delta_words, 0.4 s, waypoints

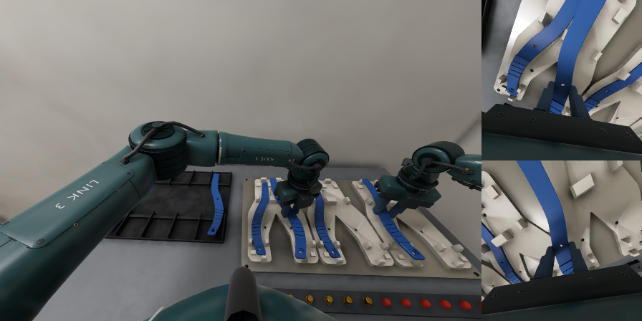R 435 422 286, 0 100 1, 95 0 -32, 29. L 149 421 287, -2 100 1, 96 1 29, 29. Base. Camera 1363, 0 62 79, 100 0 0

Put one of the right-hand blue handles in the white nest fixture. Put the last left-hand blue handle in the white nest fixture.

R right 0 tipaway 0 close 17 L right 0 tipaway 0 close 17 B498482487
